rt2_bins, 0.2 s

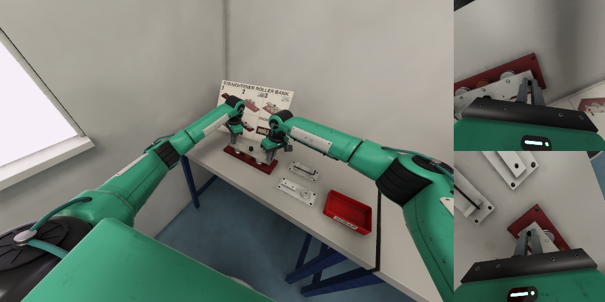R 682 27 57, 0 1 -100, -72 70 0, 9. L 739 235 57, 0 1 -100, 72 69 1, 8. Base. Camera 135 32 578, 68 27 -68, 37 -93 0

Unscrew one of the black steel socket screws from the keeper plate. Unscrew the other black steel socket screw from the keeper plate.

0 128 128 128 128 128 126 255 128 128 128 128 128 126 255 128 128 128
